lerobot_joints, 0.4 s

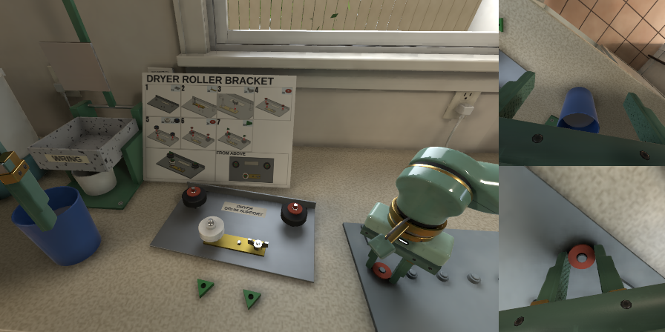R joints 84 87 -80 141 -128 106 -98, 318 -335 926, 0 0 -100, 88 48 0, 31. L joints 131 47 -94 113 159 -123 110, 417 201 1125, 0 0 -100, 0 100 0, 110. Torso joints 279. Base. Head -18 36. Camera 173 -27 1330, 77 -25 -59, -31 -95 0
{"right_j1.pos": 84.2, "right_j2.pos": 86.9, "right_j3.pos": -79.7, "right_j4.pos": 141.2, "right_j5.pos": -127.9, "right_j6.pos": 105.8, "right_j7.pos": -97.8, "right_grip.pos": 28, "left_j1.pos": 130.9, "left_j2.pos": 47.3, "left_j3.pos": -94.0, "left_j4.pos": 113.1, "left_j5.pos": 159.3, "left_j6.pos": -122.7, "left_j7.pos": 109.6, "left_grip.pos": 100, "t1.pos": 279.3, "forward.pos": 0.0, "left.pos": 0.0, "turn_left.pos": 0.0, "pan.pos": -18.1, "tilt.pos": 36.1}

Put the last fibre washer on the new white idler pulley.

{"right_j1.pos": 86.0, "right_j2.pos": 87.2, "right_j3.pos": -77.9, "right_j4.pos": 141.3, "right_j5.pos": -126.4, "right_j6.pos": 108.7, "right_j7.pos": -99.5, "right_grip.pos": 0, "left_j1.pos": 130.9, "left_j2.pos": 47.3, "left_j3.pos": -94.0, "left_j4.pos": 113.1, "left_j5.pos": 159.3, "left_j6.pos": -122.7, "left_j7.pos": 109.6, "left_grip.pos": 100, "t1.pos": 279.2, "forward.pos": 0.0, "left.pos": 0.0, "turn_left.pos": 0.0, "pan.pos": -18.1, "tilt.pos": 36.1}
